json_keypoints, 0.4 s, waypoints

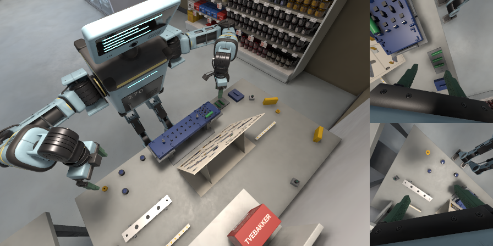R 425 -360 314, -1 0 -100, -78 62 1, 110. L 363 330 178, 1 1 -100, -82 58 0, 66. Base. Camera 798 -219 887, -47 31 -83, 64 77 -7
{"right": {"points": [426.0, -360.4, 433.7, 476.3, -400.3, 313.3, 374.4, -319.6, 314.2]}, "left": {"points": [362.2, 329.4, 298.3, 328.3, 355.0, 178.2, 398.3, 305.5, 178.5]}, "base": [0.0, 0.0, 0.000]}

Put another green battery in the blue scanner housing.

{"right": {"points": [427.2, -360.4, 433.9, 477.4, -400.4, 313.5, 375.5, -319.7, 314.3]}, "left": {"points": [336.3, 376.6, 218.3, 295.0, 381.6, 97.9, 380.3, 373.6, 98.8]}, "base": [-0.3, -0.5, 0.000]}
